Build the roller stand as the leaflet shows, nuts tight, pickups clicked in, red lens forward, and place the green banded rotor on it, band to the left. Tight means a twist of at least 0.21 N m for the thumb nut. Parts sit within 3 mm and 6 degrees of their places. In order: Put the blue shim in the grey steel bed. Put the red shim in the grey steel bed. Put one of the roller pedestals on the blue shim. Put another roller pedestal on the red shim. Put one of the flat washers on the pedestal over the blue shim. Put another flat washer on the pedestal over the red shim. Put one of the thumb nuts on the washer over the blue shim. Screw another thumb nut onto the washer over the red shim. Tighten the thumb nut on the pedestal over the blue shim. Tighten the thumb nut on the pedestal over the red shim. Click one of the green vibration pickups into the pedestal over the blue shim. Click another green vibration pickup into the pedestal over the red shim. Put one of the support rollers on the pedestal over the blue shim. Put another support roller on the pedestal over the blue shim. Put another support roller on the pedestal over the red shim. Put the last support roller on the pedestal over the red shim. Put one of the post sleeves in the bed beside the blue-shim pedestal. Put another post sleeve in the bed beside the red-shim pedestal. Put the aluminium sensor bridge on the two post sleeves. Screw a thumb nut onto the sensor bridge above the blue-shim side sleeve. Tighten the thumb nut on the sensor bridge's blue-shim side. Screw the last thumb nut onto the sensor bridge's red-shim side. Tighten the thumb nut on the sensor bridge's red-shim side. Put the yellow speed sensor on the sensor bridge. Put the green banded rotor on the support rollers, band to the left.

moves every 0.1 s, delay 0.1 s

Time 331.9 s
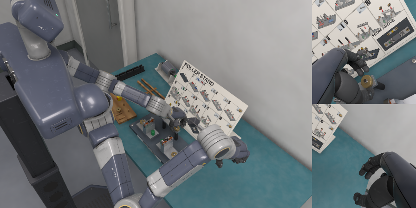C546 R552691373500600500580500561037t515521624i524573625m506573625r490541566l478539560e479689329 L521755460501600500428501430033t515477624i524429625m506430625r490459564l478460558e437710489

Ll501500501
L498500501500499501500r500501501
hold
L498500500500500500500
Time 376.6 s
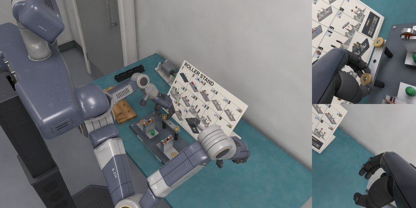C546 R552691373500600500580500561037t515521624i524573625m506573625r490541566l478539560e479689329 L506755479500600501401500511019t515469624i525435626m506434625r490457556l478458551e420714437

L501499500500482500500t500501500i500498500m500498500
L500499500500466500500t500501500i500496500m500496500
L500499500500459500500t501502500i500496500m500496500
L500499499501457500500t501505500i499495500m500496500r500502502l500501501e495482476
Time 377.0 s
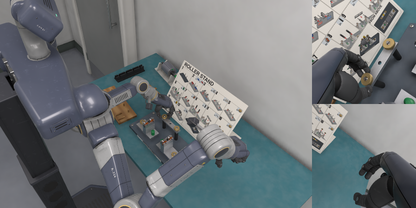C546 R552691373500600500580500561037t515521624i524573625m506573625r490541566l478539560e479689329 L506755479499600500408499462027t514473624i525431626m506430625r490458556l478458551e417709429

L500499499501457500500t501506500i499497499m500499500r500502506l501502505
L499499499501457500500t500504500r500501505l500501504
L499499500500457500500i499500500r500500503l501502504
L499499501501456499500r500500502l501502503
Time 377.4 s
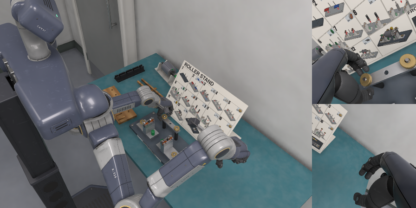C546 R552691373500600500580500561037t515521624i524573625m506573625r490541566l478539560e480689329 L506755478499600499449499414033t515477624i524428625m506429625r490459561l479461556e420702423

L499498501502465499500i500501500r500500502l501501503
L499498501501483500500r500500502l500500502
L499499501500495500500r500500502
Lr500500502l500500502
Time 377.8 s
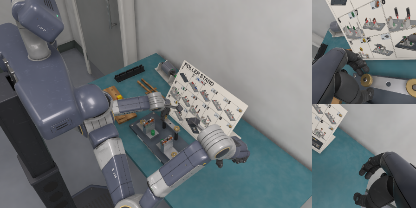C546 R552691373500600500580500561037t515521624i524573625m506573625r490541566l478539560e479689329 L507755478500600500471500404033t515477624i524429625m506430625r490459564l479461558e424699425

Lr500500502
hold
Lt500496500i500504500m501504500
L498500501
Li500504500m500504500
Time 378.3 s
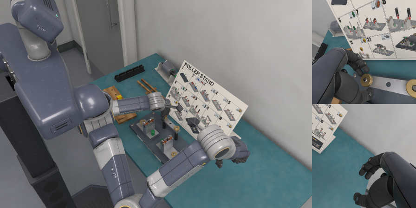C546 R552691373500600500580500561037t515521624i524573625m506573625r490541566l478539560e479689329 L506755478500600500471500404029t515475624i524431625m506432625r490459566l479461560e424699425

Lt500497500i500504500m500504500
L498499499t500497500i500504500m500504500
L497499496t500501500i500501500m500501500
L497499495500507500500t501485496i499507498m499507497r500500499l500500499
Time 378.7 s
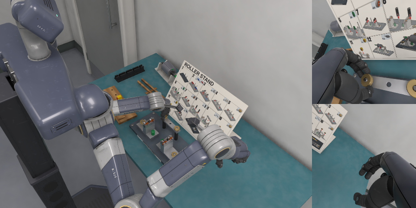C546 R552691373500600500580500561037t515521624i524573625m506573625r490541566l478539560e479689329 L506755478500600500471500404024t515473624i524434626m507434626r490459566l479461560e424699424

L497500496499517500500t503469488i497516494m499515493r500500497l501500497
L496500497499524500500t505460480i496523491m499522489e486509497
L496499498500527500500t505463481i496523491r500500497l501499497e484516503
L497499499500527500500t504464481i496526490m499523489r500500497l501500497e486517506
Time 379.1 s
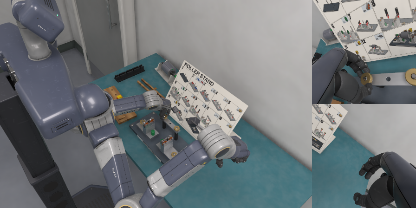C546 R552691373500600500580500561037t515521624i524573625m506573625r490541566l478539560e479689329 L506755478500600500448500415018t516467623i524433625m506435625r490459563l479461557e418703424

L497499499499527500500l500500498
L497499499499527500500t502465482m500521490r500500497l500500498
L497499499500527500500t500467484i498525491m502518491l500500498
L497499499500528500500t498470486i498523492m501517492r500499497l500499498
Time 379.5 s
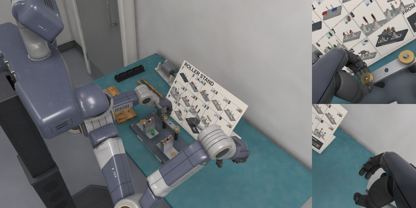C546 R552691373500600500580500561037t515521624i524573625m506573625r490541566l478539560e479689329 L505755478499600500419500442017t519467623i523433626m505436625r490460559l479461554e415708426

L497499498500528500500t498472488i497521493m499516493l500499498
L497499499500527500500t498476490i495517494m499515494
L497499500499527500500t498479492i496516495m501514495r499499499l500499499
L496499501499527500500t498481493i497515495
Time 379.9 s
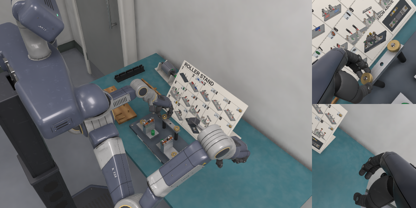C546 R552691373500600500580500561037t515521624i524573625m506573625r490541566l478539560e479689329 L505755478500600501401500483018t516467623i524434626m505435625r490459557l479460552e416712432

L496500501499527500500t498481493m501513494r500499499l500499499
L496500500500522500500t498482493i497515495r500499499
L496499500t498480492m500514494
Lt499476490i496517494m500516493
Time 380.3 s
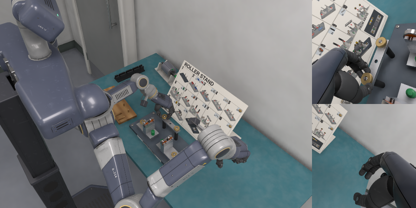C546 R552691373500600500580500561037t515521624i524573625m506573625r490541566l478539560e479689329 L505755479500600501401500511018t516468623i525434626m506435625r490458556l478459551e419714437

L496499500499501501500t499472488i496520493m500518492
hold
L496499500500501500500t499471487
hold
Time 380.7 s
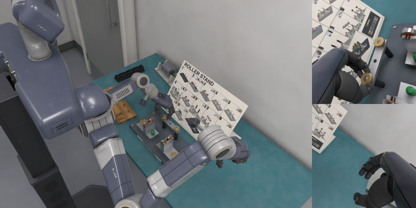C546 R552691373500600500580500561037t515521624i524573625m506573625r490541566l478539560e479689329 L505755479500600501401500512018t516467623i524434626m506435625r490457556l478459551e420714438

Lt499472488
L498499500500499501500t499486495i498510497m500509496
L500499499500496501500t500501500i500501500m500501500
L501499499500486500500t500501500i500498500m500499500
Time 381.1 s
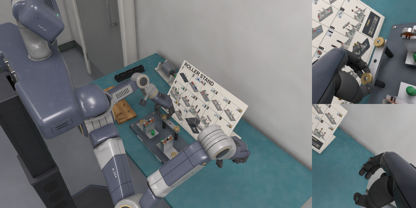C546 R552691373500600500580500561037t515521624i524573625m506573625r490541566l478539560e479689329 L506755479499600501401499510019t516468623i524434626m506435625r490457556l478459551e420714437

L501499500500470500500t500502500i500497500m500497500
L500499500500459500500t500502500i500496500m500496500
L500499499500456499500t500504500i500496500m500495500r500501502l500501501
L500500498500456499500t500505500i499498500r500503503l501503503
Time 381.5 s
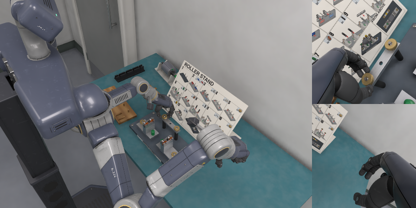C546 R552691373500600500580500561037t515521624i524573625m506573625r490541566l478539560e479689329 L506755479499600500410499457028t516473624i525429626m506431625r490458556l478459551e417708427

L499500499500456500500r500502506l501502505e505482486
L499499500501456500500m501500500r500501504
L499498501501456500500r500500503l500500502
L499498501501464500500t500501501r500500502l500500502
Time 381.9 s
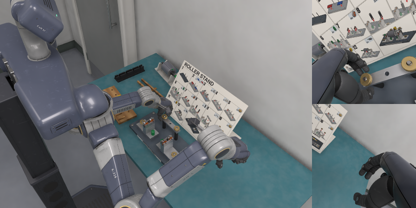C546 R552691373500600500580500561037t515521624i524573625m506573625r490541566l478539560e479689329 L506755478500600499455499411033t515477624i524429626m506429625r490460562l479461556e421701424

L499498502501481500500r500500502
L499499501r500500502
Lr500500502l501500502
L498499500500500500500r500500502
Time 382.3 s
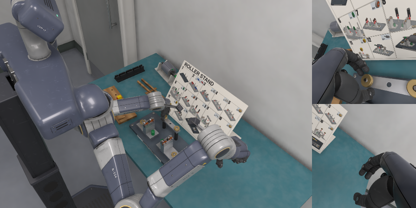C546 R552691373500600500580500561037t515521624i524573625m506573625r490541566l478539560e479689329 L506755478500600500470500404034t515478625i524429626m507429625r490460564l478461557e424700425

Lr500500502
L499500500t500494500i500506500m500505500l500500501
L499501500500499499500
Lt500494500i500506500m500506500
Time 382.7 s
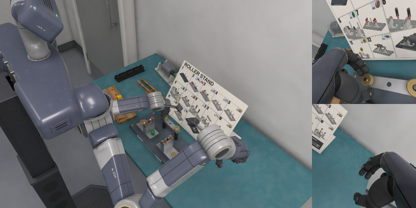C546 R552691373500600500580500561037t515521624i524573625m506573625r490541566l478539560e479689329 L506755478500600500471500404028t515475625i524432626m507432626r490460566l479461559e424700425

Lm500502500
L498499499t501485495i499508497m499507497r500500499l500499499
L497499496t503469487i498516494m499514493r500500497l501500497
L497499495500505500500t505461481i497520492m499519491l501500497
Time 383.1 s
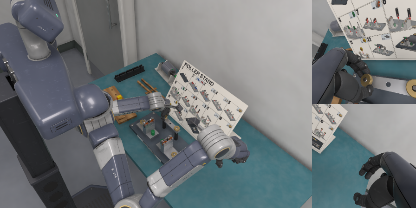C546 R552691373500600500580500561037t515521624i524573625m506573625r490541566l478539560e479689329 L506755478500600500471500404019t515468623i524435625m506434625r490460564l479461558e423700425

L497499496500516500500i497522491m499520490r500500497l501500497
L496499497500524500500t505464482i496523491m499521490r500500497l500500497
L496499498499527500500t503466482i496522491r500500497
L497499498499527500500t500469485i496522492m500518492r500500497l500500498
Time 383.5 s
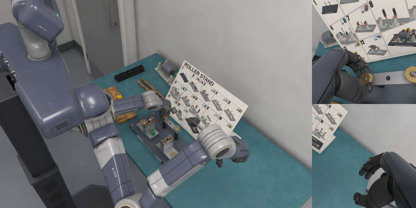C546 R552691373500600500580500561037t515521624i524573625m506573625r490541566l478539560e479689329 L506755478500600500445500417017t520466623i524434626m505436625r490460561l479461555e419702423

L497499498500527500500t498472487i497522492m501516492r500499497l500499498e492507501
L497499498500527500500t496474488i497521492m501515493
L497499498500528500500t495476490i496520493m501513494r500499498l500499498
L497498498500528500500t493478491i496519493r500499498
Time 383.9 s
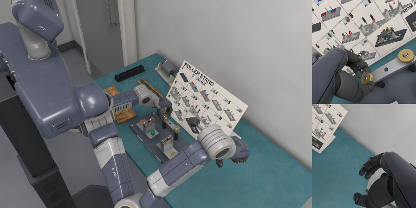C546 R552691373500600500580500561037t515521624i524573625m506573625r490541566l478539560e479689329 L505755478500600501414500448017t521466623i524434626m504436624r490459558l479460552e416705424

L497498498500528500500t493479492i497518494m501512495l500499499
L497499499500528500500t492480492r499499499l500499499
L497499499500528500500t491478491i497520494r499499499
L497499499499529500500t491477490i497520493r499499499
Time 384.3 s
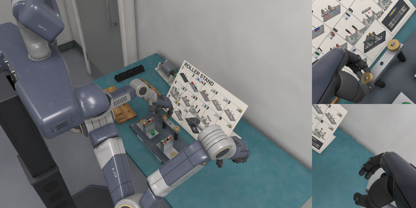C546 R552691373500600500580500561037t515521624i524573625m506573625r490541566l478539560e479689329 L505755479500600501402500480017t521467623i524433626m504437624r490458556l478459551e417710430

L497499499499529501500t491475489i497521492m501513494r500499499
L497499498500524500500t490475489i497522492
L497499497500513500500t489474489i497523492
Lt495472488i496527490m501513494l501500500
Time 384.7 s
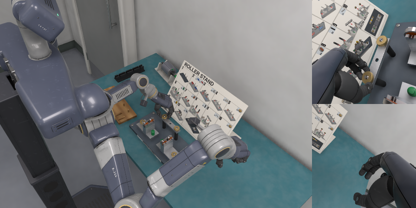C546 R552691373500600500580500561037t515521624i524573625m506573625r490540566l478539560e479689329 L505755480500600501400500509016t515466623i524431626m505439624r490457556l477459551e420713436

L497499495499503500500t497473489i497526491m501512495
Lt498475490i497524492m501511495
Lt507486495i498520494m501508497
L495499494499501501500t506498500i498510498m500503499
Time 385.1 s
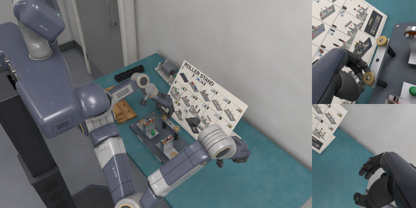C546 R552691373499600500580500561037t515521624i524573625m506573625r490540566l478539560e479689329 L506755480501600501401501510002t503455619i525434626m506442623r490457555l478459551e421713436

L498498493500498501500t503506502i500499500m499499500
L499499493500487501500t502507502i499497500m499498500
L499499494499469500500t502507502i500496500m500497500
L499499495499457500500t503508502i500495500m500496500e490484472
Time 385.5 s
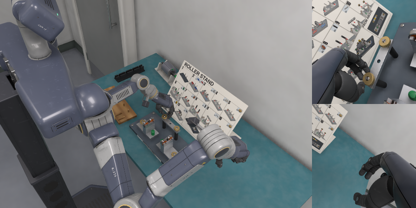C546 R551691373500600500580500561037t515521624i524573625m506573625r490540566l478539560e479689329 L506755479500600500402500478014t502463620i524430626m505437625r490457555l478459551e419710431

L500499495500455500500t506512503i500494500m500493500r500501502l500501501e494480474
L500500497500457500500t510514503i499499499m501493500r500501504l500501503e500479480
L500500499500459499500t513513503m501493501r500502507l501502506
L500499501501459499500t508507502i500502500
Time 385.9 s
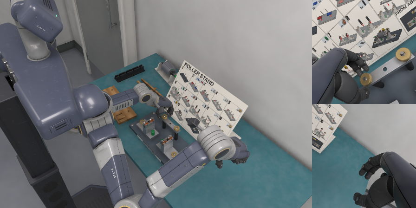C546 R552691372500600500580500561037t515521624i524573625m506573625r490540566l478539560e479689329 L506756478499600499429499430033t512476624i524428625m506430625r490459560l478460554e418702423

L500498501501463500500t503501500i500501500m500499500r500500502l501500502
L499497501501477500500t499498500m500501500r500500502l500500502
L499498501r500501503
hold
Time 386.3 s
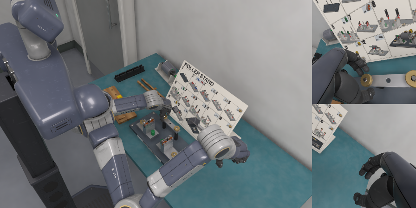C546 R552691373500600500580500561037t515521624i524573625m506573625r490540566l478539560e479689329 L506755478500600500458500409034t515477624i524429625m506429625r490460564l478461558e422699423

Lr500500502l501500502
Lt500496500i500505500m500505500
L498500500500501499500e498506503
Lt500496500i500505500m500505500e497508504
Lt500496500i500505500m500505500
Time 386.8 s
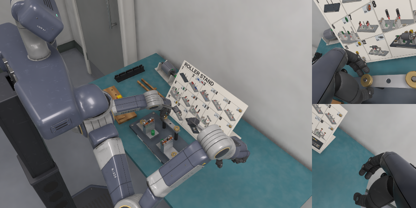C546 R552691373500600500580500561037t515521624i524573625m506573625r490540566l478539560e479689329 L506755478500600500457500410025t515473624i524434625m506434625r490460566l479461559e421701424

L498499500t500496500
L497499498t501500500i500501500m500501500e498503501
L496500496500502500500t502482494i499508497m500509496r500500499l500500499e495506501
L496500496500510500500t503468487i497517494m499517492r500500497l500500497e492507500
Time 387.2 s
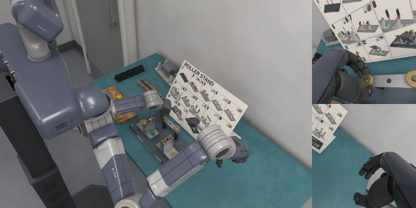C546 R552691373500600500580500561037t515521624i524573625m506573625r490540566l478539560e479689329 L506755478500600501456501410021t516470624i524434626m506434626r490460566l479461559e420703424

L496499497500517500500t504464483i497521492m499521490
L497499498500520500500t504464482i496523491m499521489r500500497l501500497
L497499498500521500500i496524490m500522489r500500497
L497499498500522500500t500467484i496524491m501519491l501499498
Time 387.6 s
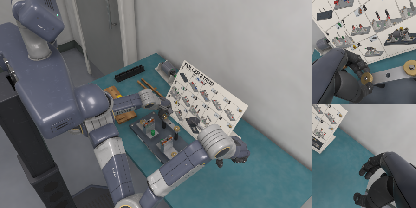C546 R552691373500600500580500561037t515521624i524573625m506573625r490540566l478539560e479689329 L506755478500600501437501423017t519467623i524434626m504437625r490460562l479461556e416705424

L497499499500522500500t498469485i497524491m502517492r500500497l500500498
L498499498499522500500t494472487i497521493m501515493l500500498
L498499497499523500500t491475490i497519494m500512495r500499497l500500498
L498499496500523500500t487478491i498517495m500509496l500499498
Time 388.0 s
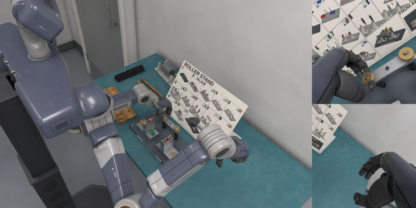C546 R552691373500600500580500561037t515521624i524573625m506573625r490540566l478539560e479689329 L505755479500600500416501445016t526467623i524433626m506439624r490460559l479460553e415708426

L498499496500523501500t485480492i498516495m500508496r500499498
L497499497500523501500t483483493m501509496r500499498l500499499
L496499500500522500500t484486494i498515495l500499499
L496499500499523500500t485483493i498517495m501513495r499499499
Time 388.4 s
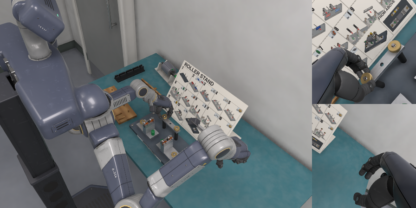C546 R552691373500600500580500561037t515521624i524573625m506573625r490540566l478539560e479689329 L505755479500600501402501478018t517467623i524432626m505436625r490458556l478459551e416712431

L497499499499521500500t492478491i498520493m500514494r499498499
L497500496499513500500t502478491i497523492m500513494
Lt508483495i496524492m500512495
Lt509487496i496519494m500509496
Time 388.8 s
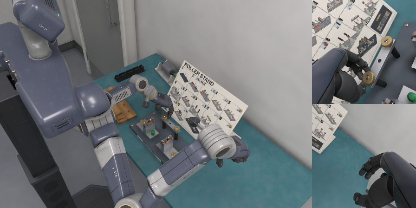C546 R552691373500600500580500561037t515521624i524573625m506573625r490540566l478539560e479689329 L506755480501600501400501496008t505460620i526433626m506441624r490457556l478459551e418714434

Lt510489497i496517495m500507497
L496499494t507494499i498512497m500505498
Lt501498499i500504499m500502499
Lt499500500i501500500m500500499
Lt499502500i500499500m500499500
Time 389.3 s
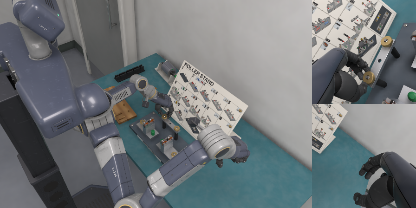C546 R552691373500600500580500561037t515521624i524573625m506573625r490540566l478539560e479689329 L505755480501600501400501496011t506461621i526431626m506439625r490457556l478459551e418714434

Lt500504500i500498499m500498499
Lt501506500i499498499m500497499
Lt505512502i499495499m501492499r500501502l501502503
Lt507512503i498496499m502491500r500502506l501502505
